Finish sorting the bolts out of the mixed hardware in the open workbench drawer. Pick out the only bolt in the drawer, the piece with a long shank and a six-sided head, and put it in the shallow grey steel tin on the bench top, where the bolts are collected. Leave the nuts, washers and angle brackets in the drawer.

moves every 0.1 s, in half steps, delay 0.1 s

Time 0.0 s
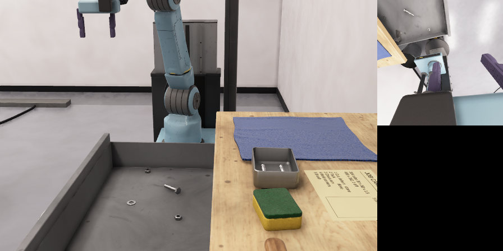C519 R447540551500600499400500508072e481515621

hold
R507516495500498500500
R518538488498494500495
R529562479494486499500
R535578474492478501489
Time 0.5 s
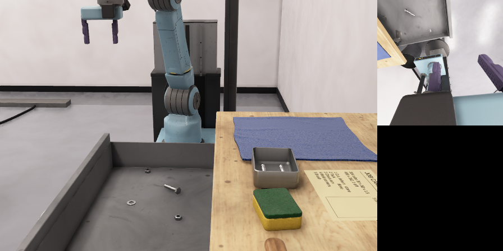C519 R450545549500600498400501505067e482515621

R540588471490474501500
R540590469488472499483
R540590469488472499500
R542590467490472499483
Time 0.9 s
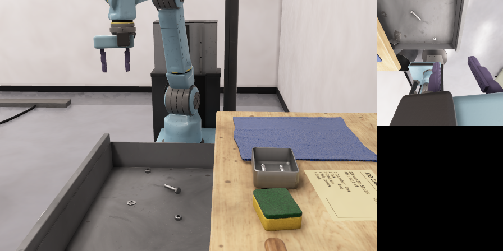C519 R458564543502600491401501485044e485514624

R540588469490472499500
R540588469488470497491
R540588469488470497500
R542592469490472497500
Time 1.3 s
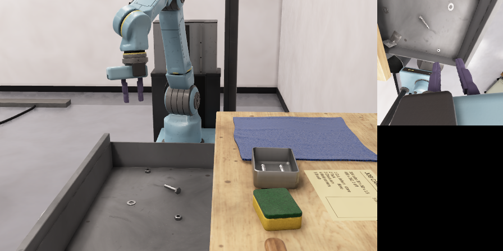C519 R467584536506599484407500464028e485515621

R542590469491472495500
R542590469491470495500
R542590471491470495500
R543590475491472493500
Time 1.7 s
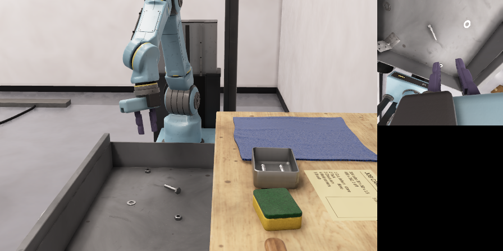C519 R476603529513597480417500445028e483518613

R541588479491476493500
R539584480493482495500
R532568486496488498500
R525552491
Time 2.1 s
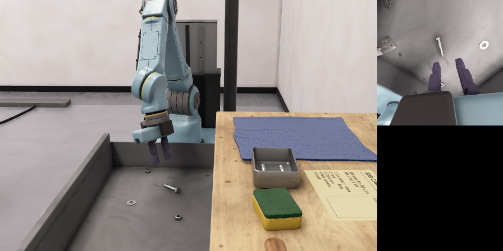C519 R485622524521595478426500432028e479523602

R514530498
hold
hold
hold
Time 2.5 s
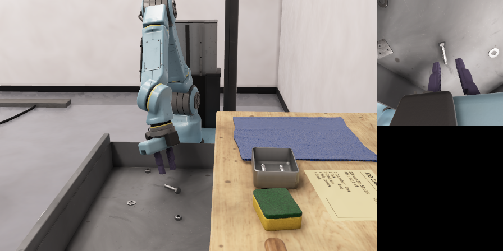C519 R487627524521595478427500431028e478526597

hold
R502528498500502500500
R504556497500504500500
R507560495
R506548497
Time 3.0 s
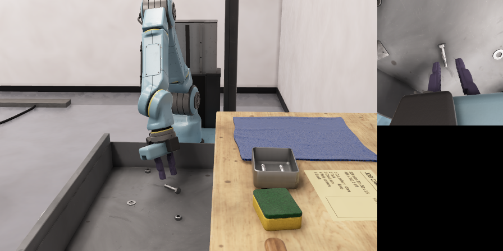C519 R488633523521595478426500432028e478528594

R504532498
R502520498
R500508498
hold
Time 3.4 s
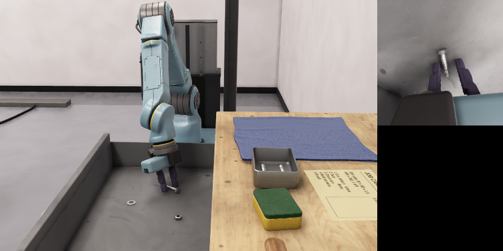C519 R489641523520595477426500433028e477532589

hold
R500500500500500500472
hold
hold
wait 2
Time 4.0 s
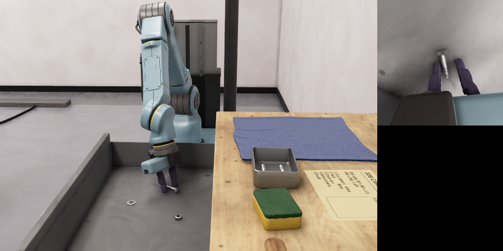C519 R489641522520595477426500433026e476532589

hold
hold
hold
hold
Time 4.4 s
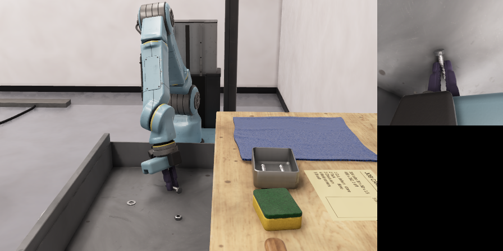C519 R489641522520595477426500433008e476532589

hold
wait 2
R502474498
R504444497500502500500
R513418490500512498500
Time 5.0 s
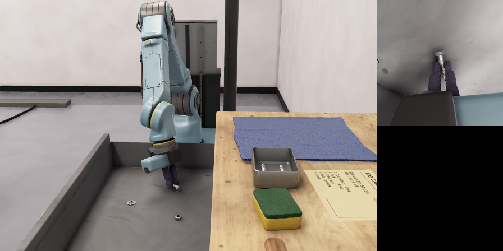C519 R489637522520595477426500433008e477531590

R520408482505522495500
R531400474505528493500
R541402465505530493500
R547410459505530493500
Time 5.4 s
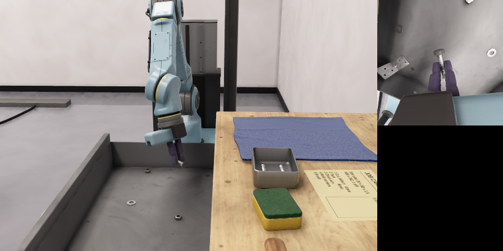C519 R494617518520595476416505447008e484525598

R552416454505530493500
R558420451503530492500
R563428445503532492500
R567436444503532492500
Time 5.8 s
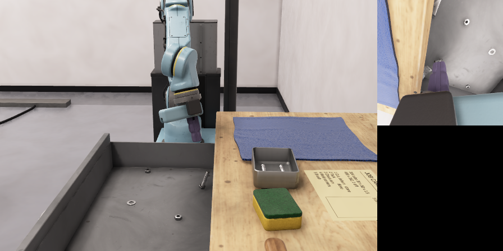C519 R506599508520594474406511467000e492524599

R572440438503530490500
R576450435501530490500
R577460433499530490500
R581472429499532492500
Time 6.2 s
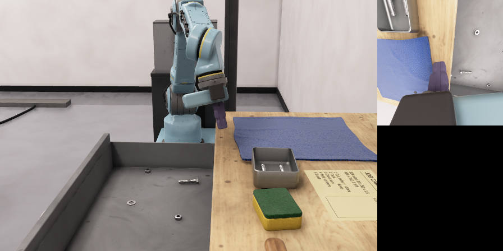C519 R522586494520594471402518490000e501529591

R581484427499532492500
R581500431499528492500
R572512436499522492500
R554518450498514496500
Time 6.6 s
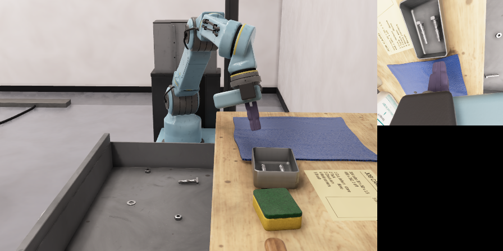C519 R539584479519592467404524512000e512542578

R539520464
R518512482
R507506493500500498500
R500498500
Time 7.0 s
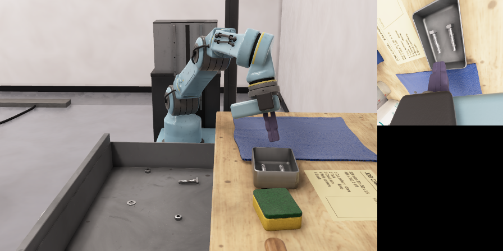C519 R547587473519592466404525516000e518555569

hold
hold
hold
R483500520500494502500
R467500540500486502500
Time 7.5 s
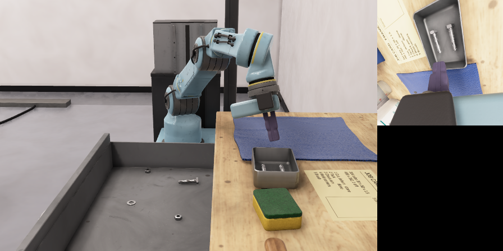C519 R547587473519592466405526516000e518555569

R457498553500474504500
R459504554501466506514
R462504552501466506508
R460502552499464506510
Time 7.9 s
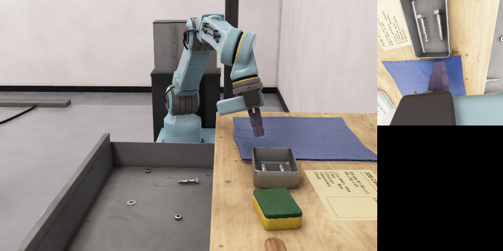C519 R539587483522593469403523499000e511541579

R460504552499464506500
R460506552499464506508
R460508552499464506500
R460510552500464504504
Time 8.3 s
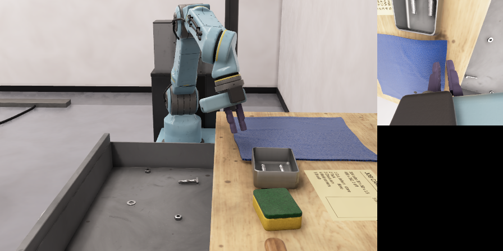C519 R530588494526593475406518473015e502532587

R460510552500464504500
R458512549497464506505
R460514550497464506500
R460518550498464504504
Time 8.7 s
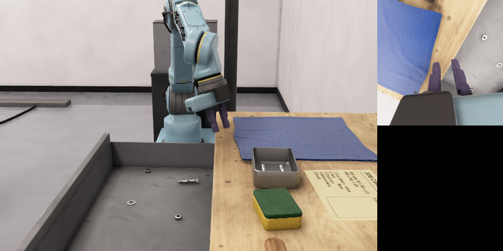C519 R521591505528594481416514448024e495527594

R460520550498464504500
R462524548497464506500
R462526548496462503500
R462530544496464503500
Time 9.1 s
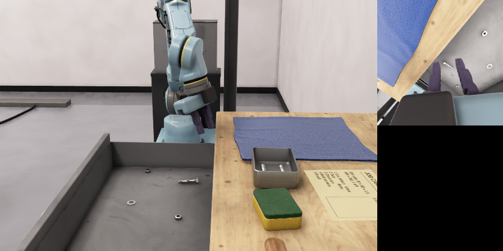C519 R512595516529595486433510427028e489523601

R465534542496464503500
R469538541496464503500
R469544539496464502500
R471548537496464502500
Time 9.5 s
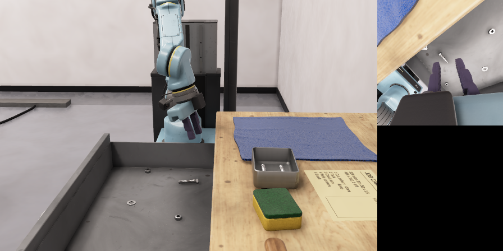C519 R505603525530595491455506411028e485521605

R476554531496464502500
R479556524496464502500
R483566520496468502500
R488572517496476502500
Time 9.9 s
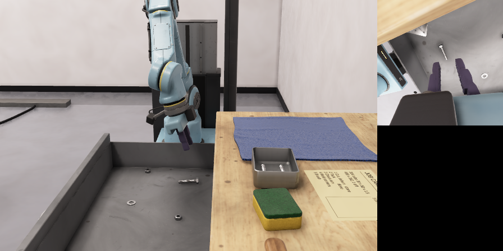C519 R499614532531595496481502402028e480523604

R493562511498486500500
R496546503
R498524500
R500508500
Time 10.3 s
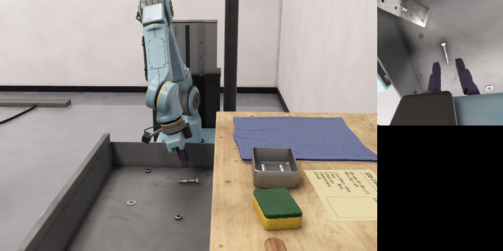C519 R497627534531595498493500400028e476526598

hold
hold
hold
R504528497500496500500
R509556493500494500500e499524462
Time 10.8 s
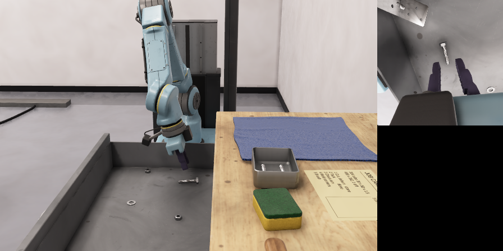C519 R497629534531595498493500400028e476527597

R511560495500494500500
R510548499
R504532498
R502518500
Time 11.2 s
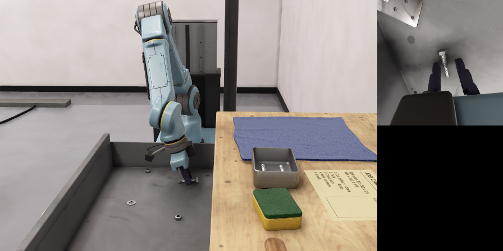C519 R499641533531595499496500400028e475532590

R502508500
hold
R502506500500500500472
hold
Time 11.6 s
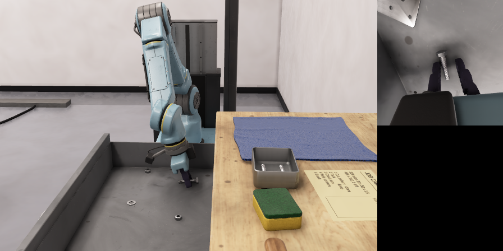C519 R499641533531595499496500400028e475533589

hold
hold
hold
hold
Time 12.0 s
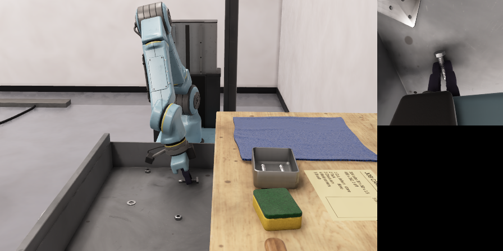C519 R499641533530595498496500400009e475533589

hold
hold
R502480500
R502454498502504500500
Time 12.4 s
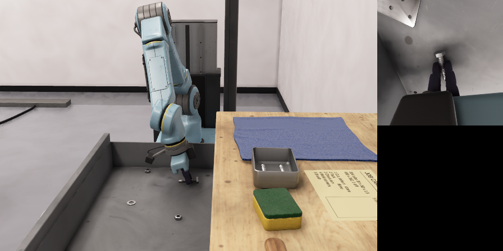C519 R500641533530595499496500400008e475533589

R502430496502514500500
R505424493504524498500
R507424491504532498500
R509430489506536499500
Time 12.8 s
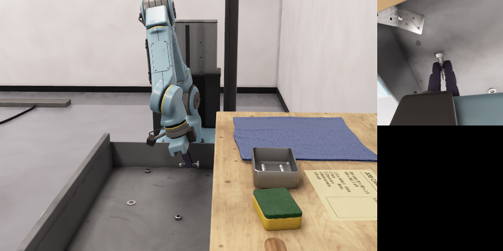C519 R500626532531595497483502401008e478527596

R512432485506536499500
R514436482504536498500
R517440478504536498500
R519440472504536498500
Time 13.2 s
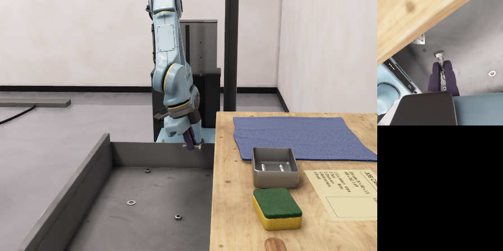C519 R503612529530595491457506410008e483522603

R524442469504536497500
R526446467504536497500
R529450461504536497500
R533456458504536497500
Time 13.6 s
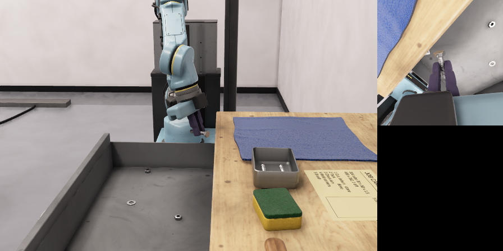C519 R508599522529595487434510425008e488521605

R536460454504536497500
R538464452502536496500
R538472450502536496500
R540476448503536494500
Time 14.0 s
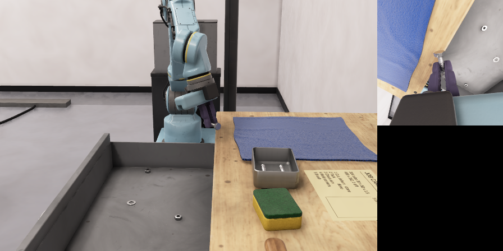C519 R516591512528594482417514446008e493523601

R541482446501536494500
R543484445500536496500
R543490447500536496500
R543492447501536494500
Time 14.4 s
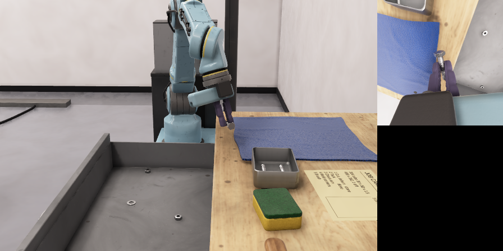C519 R525587500525594476406518471008e499527594

R541494445501536494500
R541498443501536494500
R543500445499536494500
R543502445499536494500
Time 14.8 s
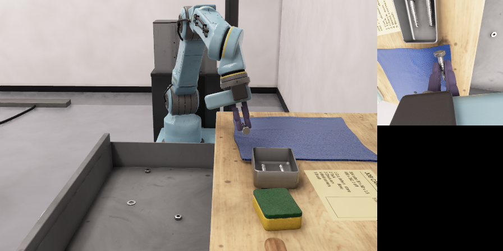C519 R534586488522593470403522497008e507534585

R543502441498534496500
R543504441498528496500
R538504450498518496500
R526504465
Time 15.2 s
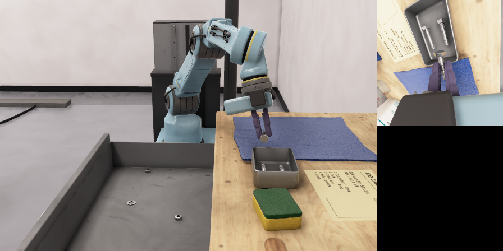C519 R544586476518592465405525519008e516547574

R514502482500502500500
hold
hold
hold
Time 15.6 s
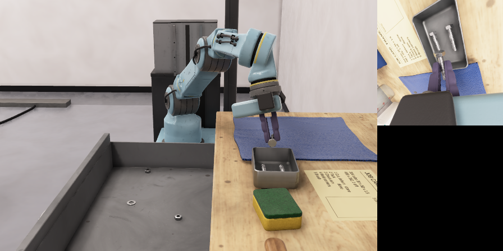C519 R547587473517592465406526521008e519556568

hold
hold
R501524490500494498500
R504550480498490496500
R507560479498492498500
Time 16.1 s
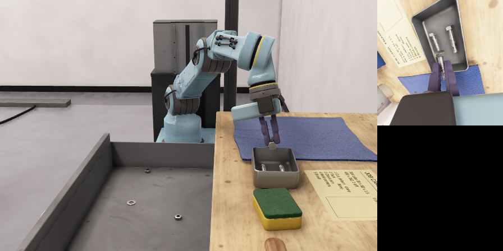C519 R547590471519592465405526518008e519556568

R507546489
R505532493
R502520496
R500508498
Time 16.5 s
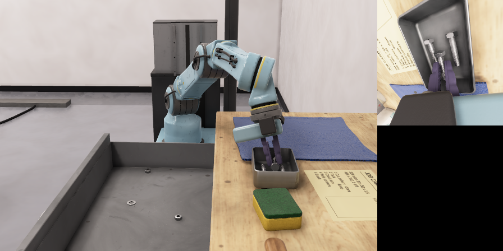C519 R548600468520591465405527516008e518560566

R500502500
hold
hold
R500502500502500500514
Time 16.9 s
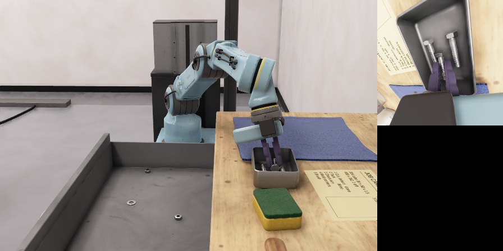C519 R548600468520591465405527516008e518560565

R500502500502500500506
hold
hold
R500492502
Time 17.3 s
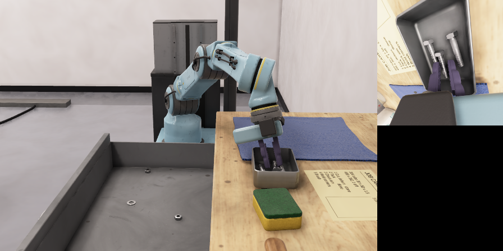C519 R548600468520592465405527516014e518561565

R495472505
R492448515
R487430523
R484424532504498502522
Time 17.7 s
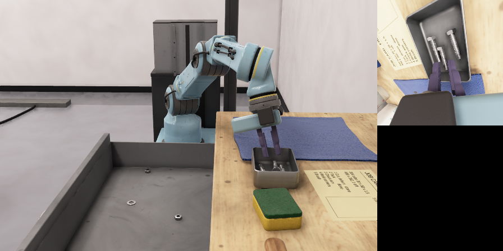C519 R547592471520592465405527516014e518558566

R481424544509496505500
R480434548511498507536
R482448546511498507500
R490470533507498505500
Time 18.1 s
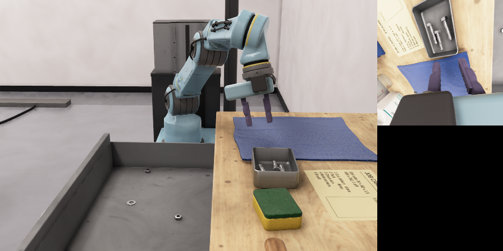C519 R543577480517594471404523516040e517552571

R496488516
hold
hold
hold
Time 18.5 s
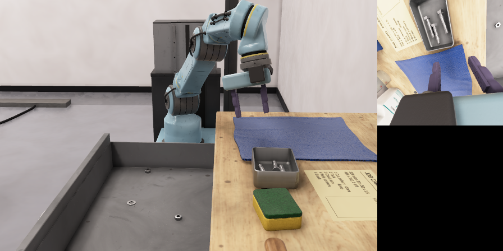C519 R542574483516595473403521516050e516549573

hold
hold
hold
hold
